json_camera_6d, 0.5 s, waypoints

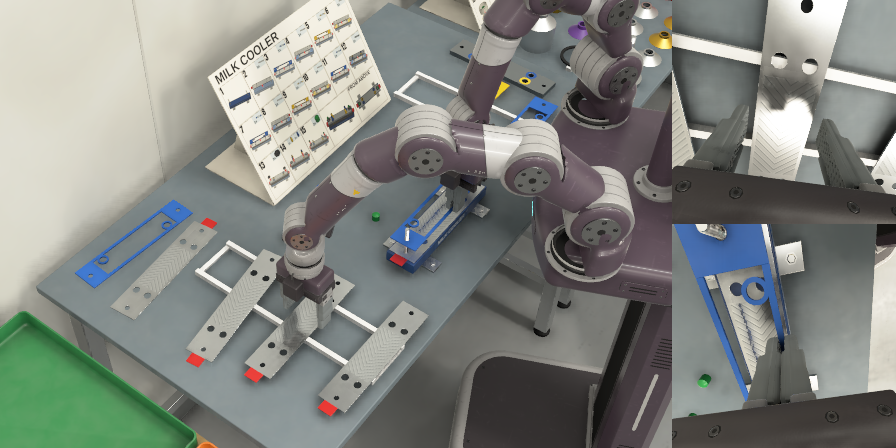R 233 -42 1906, -1 67 74, 80 45 -40, 5. L -53 156 1779, 1 68 73, 81 42 -40, 67. Base. Camera 1445, 0 -68 -73
{"right": {"position": [0.233, -0.042, 1.906], "rotation": [0.599, -0.589, 0.543, 0.801, 0.446, -0.400], "gripper": 0.005}, "left": {"position": [-0.053, 0.156, 1.779], "rotation": [0.584, -0.596, 0.551, 0.812, 0.424, -0.401], "gripper": 0.067}, "base": [0.000, 0.000, 0.000]}

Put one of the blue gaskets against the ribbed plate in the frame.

{"right": {"position": [0.233, -0.038, 1.910], "rotation": [0.604, -0.582, 0.544, 0.797, 0.444, -0.410], "gripper": 0.000}, "left": {"position": [-0.053, 0.156, 1.779], "rotation": [0.584, -0.597, 0.550, 0.812, 0.424, -0.401], "gripper": 0.067}, "base": [0.000, 0.000, -0.001]}
